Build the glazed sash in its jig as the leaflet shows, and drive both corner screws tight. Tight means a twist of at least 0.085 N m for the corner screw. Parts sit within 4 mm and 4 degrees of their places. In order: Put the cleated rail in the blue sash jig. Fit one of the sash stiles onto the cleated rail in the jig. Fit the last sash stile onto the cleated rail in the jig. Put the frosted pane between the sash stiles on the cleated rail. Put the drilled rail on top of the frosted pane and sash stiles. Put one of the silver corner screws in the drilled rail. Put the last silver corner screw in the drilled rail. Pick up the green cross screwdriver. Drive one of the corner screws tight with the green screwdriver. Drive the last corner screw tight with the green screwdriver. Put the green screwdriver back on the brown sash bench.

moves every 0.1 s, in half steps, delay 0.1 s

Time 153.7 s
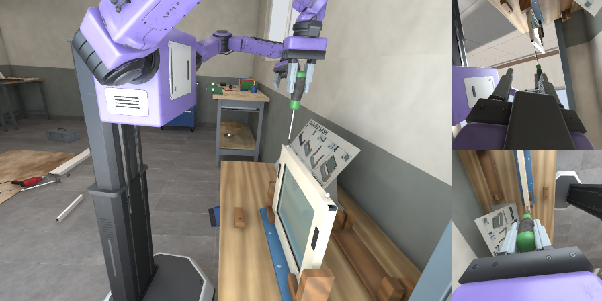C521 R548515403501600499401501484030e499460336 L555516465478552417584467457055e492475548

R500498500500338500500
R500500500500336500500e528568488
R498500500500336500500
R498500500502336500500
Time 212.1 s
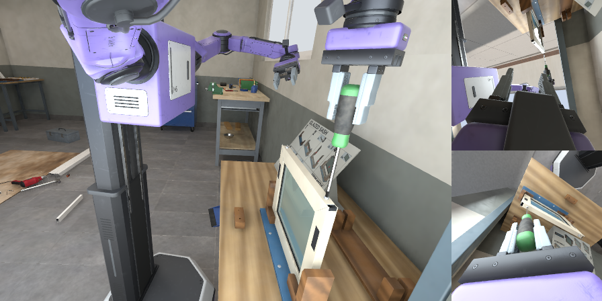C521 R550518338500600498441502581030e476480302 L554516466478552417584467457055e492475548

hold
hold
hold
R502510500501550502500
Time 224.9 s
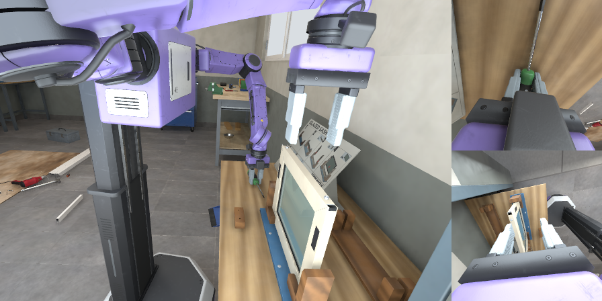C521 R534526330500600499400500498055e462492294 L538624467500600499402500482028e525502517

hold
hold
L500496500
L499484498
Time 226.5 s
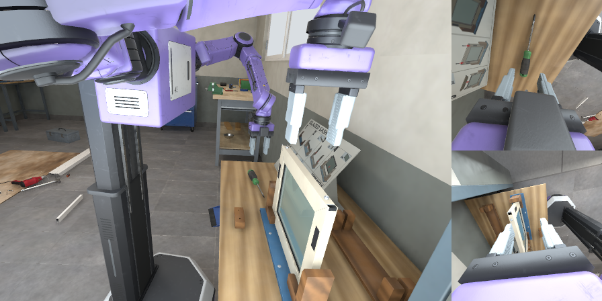C521 R534525330500600499400500498055e462492294 L538587468500600499402500482050e515480529

hold
hold
hold
hold
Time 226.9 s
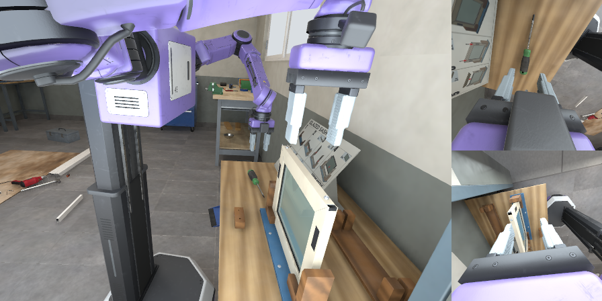C521 R534525330500600499400500498055e462492294 L538584468500600499402500482050e514477530

hold
hold
hold
hold
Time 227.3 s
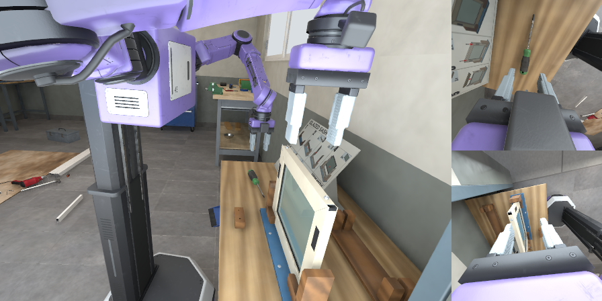C521 R534525330500600499400500498055e462492294 L538584468500600499402499482050e514477530

hold
hold
hold
hold
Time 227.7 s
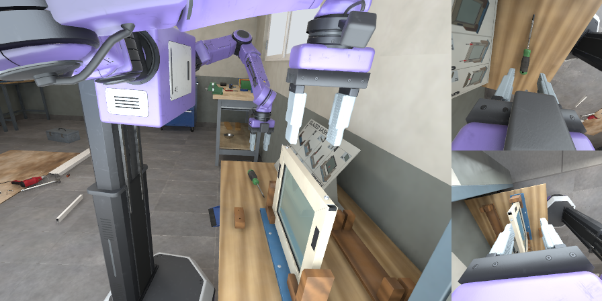C521 R534526330500600499400500498055e462492294 L538584468500600499402499482050e514477530

done
